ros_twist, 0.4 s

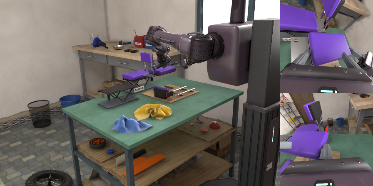R 759 -229 169, 82 41 -40, 39 -91 -13, 0. L 729 -77 191, 61 -41 -68, -20 -91 37, 110. Base. Camera -720 1093 630, 79 -53 -32, -57 -82 -5

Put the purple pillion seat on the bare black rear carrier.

right_twist: {linear: {x: 0.005, y: 0.046, z: 0.132}, angular: {x: 0.00, y: 0.00, z: 0.00}}
right_gripper: {position: 0.000}
left_twist: {linear: {x: 0.006, y: 0.052, z: 0.127}, angular: {x: 0.00, y: 0.00, z: 0.00}}
left_gripper: {position: 0.110}
cmd_vel: {linear: {x: 0.000, y: 0.000}, angular: {z: 0.000}}
